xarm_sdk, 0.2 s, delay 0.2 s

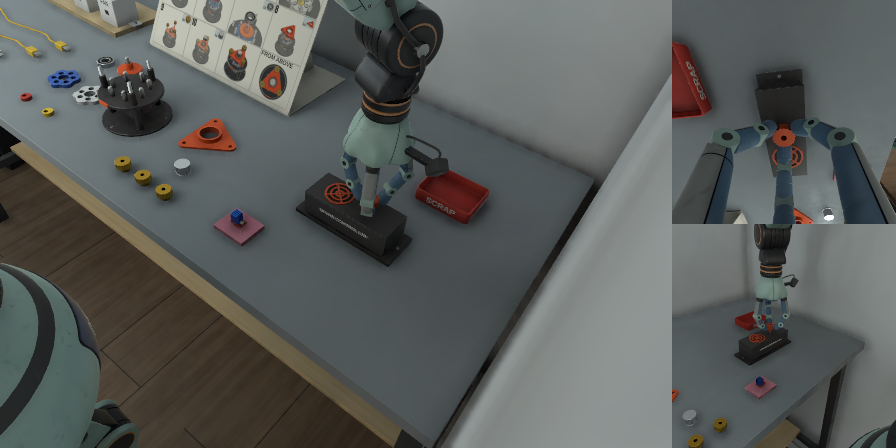R 495 -146 76, 0 0 -100, -87 50 0, 20, tips 0 -18 147, 17 8 146, -15 9 146. Base. Camera 65 -444 565, 53 44 -73, 69 -72 7
arm.set_servo_cartesian([494.7, -145.8, 76.4, -180.0, 0.1, -119.9])
arm.set_gripper_position(122)
arm.move_thumb(0.0, -18.3, 147.3)
arm.move_index(16.5, 7.9, 146.0)
arm.move_middle(-15.4, 9.3, 146.1)
base.move(0.0, 0.0, 0.0)

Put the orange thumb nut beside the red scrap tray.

arm.set_servo_cartesian([494.8, -145.9, 81.0, -180.0, 0.2, -120.4])
arm.set_gripper_position(32)
arm.move_thumb(0.0, -8.6, 143.5)
arm.move_index(6.5, 3.0, 141.0)
arm.move_middle(-5.5, 3.3, 141.1)
base.move(-0.2, 0.1, 0.0)
